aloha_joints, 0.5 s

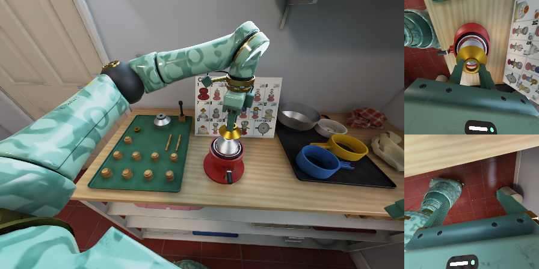R joints 96 71 -72 119 -131 132 -21, 400 -340 216, 0 0 -100, 37 -93 0, 110. L joints 103 21 -79 88 -132 129 111, 499 76 235, 0 0 -100, 100 -1 0, 34. Torso joints 326. Base. Head 23 43. Camera 147 32 507, 67 28 -68, 39 -92 0
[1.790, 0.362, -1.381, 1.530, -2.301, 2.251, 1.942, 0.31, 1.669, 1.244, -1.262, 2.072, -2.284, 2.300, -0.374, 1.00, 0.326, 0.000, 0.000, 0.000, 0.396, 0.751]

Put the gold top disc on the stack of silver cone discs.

[1.744, 0.371, -1.383, 1.553, -2.318, 2.217, 1.968, 0.26, 1.668, 1.244, -1.262, 2.072, -2.283, 2.300, -0.374, 1.00, 0.326, 0.000, 0.000, -0.001, 0.396, 0.750]
